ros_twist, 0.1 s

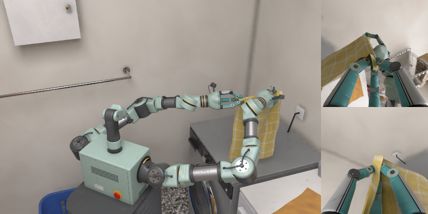R 584 -568 1291, 97 -22 -9, -8 2 -100, 0, tips 0 -5 146, 10 0 149, 4 8 146. L 458 -433 1291, 43 -90 9, -3 8 100, 0, tips 0 8 148, 4 -5 147, -6 -4 148. Camera -933 -770 2064, 76 42 -50, 47 -88 -2

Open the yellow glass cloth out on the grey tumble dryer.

right_twist: {linear: {x: 0.000, y: 0.000, z: 0.000}, angular: {x: 0.00, y: 0.00, z: 0.00}}
right_gripper: {position: 0.043}
right_thumb: {thumb_x: 0.000, thumb_y: 0.000, thumb_z: 0.000}
right_index: {index_x: 0.000, index_y: 0.000, index_z: 0.000}
right_middle: {middle_x: 0.000, middle_y: 0.000, middle_z: 0.000}
left_twist: {linear: {x: 0.000, y: 0.000, z: 0.000}, angular: {x: 0.00, y: 0.00, z: 0.00}}
left_gripper: {position: 0.041}
left_thumb: {thumb_x: 0.000, thumb_y: 0.000, thumb_z: 0.000}
left_index: {index_x: 0.000, index_y: 0.000, index_z: 0.000}
left_middle: {middle_x: 0.000, middle_y: 0.000, middle_z: 0.000}
